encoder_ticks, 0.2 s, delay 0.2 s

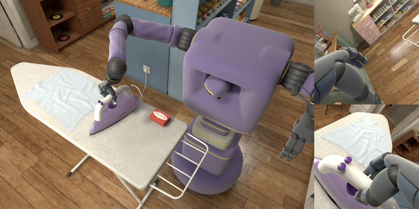R joints 128 55 -117 99 86 -103 132, 517 -399 1001, 1 19 -98, -7 -98 -19, 20, tips 17 14 106, 26 50 107, 7 50 107. L joints 118 73 -73 130 86 -93 56, 429 304 1118, -1 0 -100, -100 0 1, 83, tips 17 11 104, 26 -92 107, 7 -92 107. Torso joints 276. Camera 976 160 1713, -56 -37 -74, -55 83 0
3504,2677,715,3175,3031,881,3550,20,17,14,106,26,50,107,7,50,107,3390,2876,1220,3524,3029,987,2688,83,17,11,104,26,-92,107,7,-92,107,276

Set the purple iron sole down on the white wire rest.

3505,2677,716,3176,3031,881,3550,0,20,48,95,26,26,94,7,35,101,3390,2876,1220,3525,3030,987,2688,83,17,11,104,26,-92,107,7,-92,107,276
